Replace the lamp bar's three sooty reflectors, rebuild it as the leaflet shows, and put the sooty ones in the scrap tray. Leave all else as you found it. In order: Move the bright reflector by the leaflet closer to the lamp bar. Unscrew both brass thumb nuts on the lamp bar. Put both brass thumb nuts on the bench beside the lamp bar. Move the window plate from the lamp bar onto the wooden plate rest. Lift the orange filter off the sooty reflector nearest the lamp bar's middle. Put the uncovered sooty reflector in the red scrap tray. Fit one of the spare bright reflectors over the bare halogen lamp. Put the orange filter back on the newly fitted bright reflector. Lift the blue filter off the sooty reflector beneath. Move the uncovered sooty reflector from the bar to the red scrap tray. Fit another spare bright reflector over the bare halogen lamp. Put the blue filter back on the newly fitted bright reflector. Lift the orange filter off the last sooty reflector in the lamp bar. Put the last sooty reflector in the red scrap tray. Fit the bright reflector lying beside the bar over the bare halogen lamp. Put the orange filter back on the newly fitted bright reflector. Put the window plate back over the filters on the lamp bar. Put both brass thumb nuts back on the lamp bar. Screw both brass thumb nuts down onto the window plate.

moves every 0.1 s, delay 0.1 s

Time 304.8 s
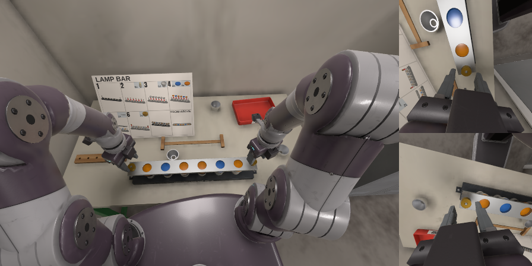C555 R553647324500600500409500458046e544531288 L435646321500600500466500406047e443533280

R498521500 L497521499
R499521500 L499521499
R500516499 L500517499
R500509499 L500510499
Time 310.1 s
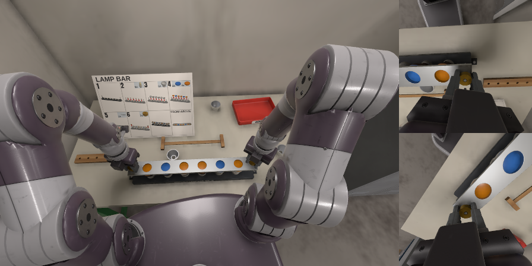C555 R552657325500600500418500558027e546535299 L434657320500600500402500519027e441538289

hold
hold
hold
hold
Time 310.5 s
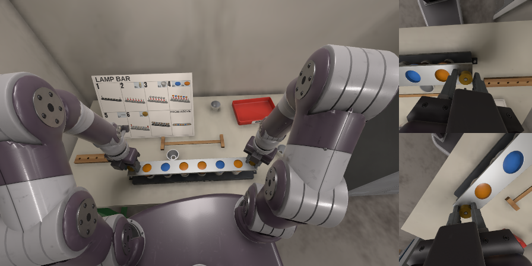C555 R552657324500600500418500558038e546535298 L434657321500600500402500519038e441538289

R500499499
R500499499500512500500 L500500499500511500500
R500499499500532500500 L500500499500532500500
R500499499500548500500 L500499499500548500500
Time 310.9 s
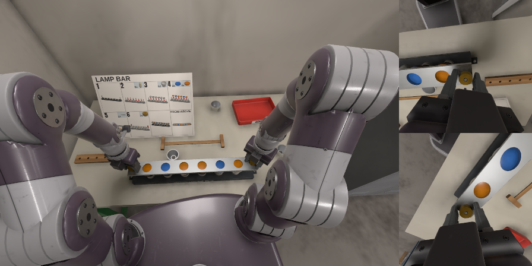C555 R552657324500600500432500573038e546535298 L434657320500600500408500539038e441538289

R500499499500553500500 L500499500500553500500
R500500499500554500500 L500499499500554500500
R500500499500554500500 L500499499500554499500
R500499499500554501500 L500499499500554499500
